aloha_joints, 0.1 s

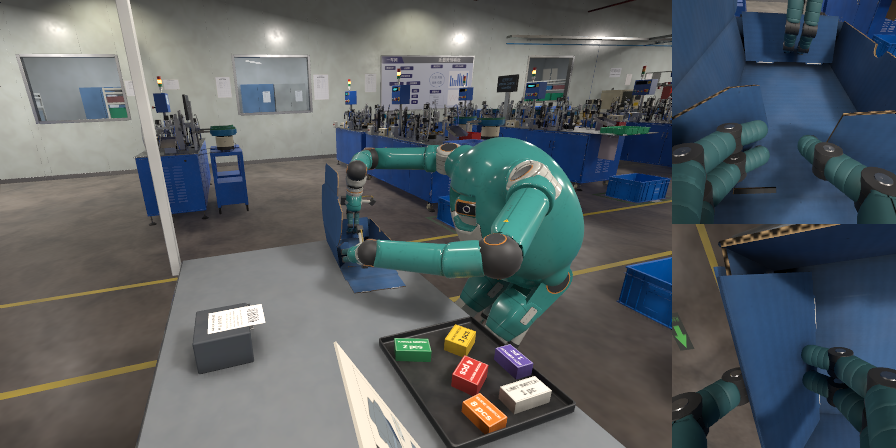R joints 103 58 -68 108 81 -102 -16, 503 -174 849, 8 -22 -97, 4 98 -22, 26, tips 0 -21 144, 12 22 145, -12 22 145. L joints 79 62 -60 93 139 -46 12, 525 41 834, -4 -91 -42, -100 4 0, 23, tips 0 20 145, 12 -21 146, -12 -19 147. Torso joints 379. Base. Camera 752 1057 1304, -15 -93 -33, -99 17 -3
[1.375, 1.088, -1.053, 1.618, 2.430, -0.800, 0.217, 0.18, 0.000, 0.020, 0.145, 0.012, -0.021, 0.146, -0.012, -0.019, 0.147, 1.791, 1.014, -1.180, 1.883, 1.416, -1.779, -0.286, 0.21, 0.000, -0.021, 0.144, 0.012, 0.022, 0.145, -0.012, 0.022, 0.145, 0.379, 0.000, 0.000, 0.000]

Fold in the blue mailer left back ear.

[1.405, 1.066, -1.081, 1.636, 2.410, -0.758, 0.252, 0.37, 0.000, 0.033, 0.145, 0.012, -0.034, 0.146, -0.012, -0.026, 0.147, 1.798, 1.008, -1.185, 1.879, 1.414, -1.791, -0.276, 0.09, 0.000, 0.000, 0.135, 0.012, 0.009, 0.141, -0.012, 0.007, 0.141, 0.378, 0.000, 0.000, 0.000]
